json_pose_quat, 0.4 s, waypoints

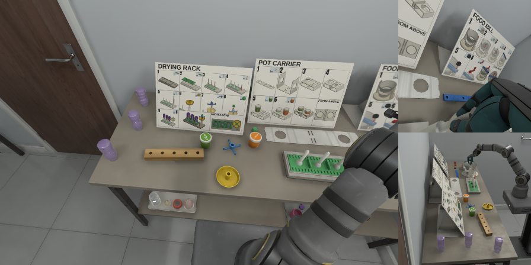R 447 -437 204, 0 0 -100, 71 -71 0, 0, tips 13 30 104, 13 49 105, 6 37 55. Base. Head 5 50. Camera 16 165 679, 64 6 -77, 9 -100 0
{"arm": {"position": [0.447, -0.437, 0.204], "rotation": [0.001, -0.924, -0.382, -0.001], "gripper": 0.000, "thumb": [0.013, 0.030, 0.104], "index": [0.013, 0.049, 0.105], "middle": [0.006, 0.037, 0.055]}, "base": [0.000, 0.000, 0.000], "head": [0.087, 0.873]}

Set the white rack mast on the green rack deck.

{"arm": {"position": [0.448, -0.437, 0.198], "gripper": 0.001, "thumb": [0.014, 0.035, 0.103], "index": [0.014, 0.044, 0.103], "middle": [0.005, 0.037, 0.055]}, "base": [0.000, 0.000, 0.001], "head": [0.087, 0.874]}
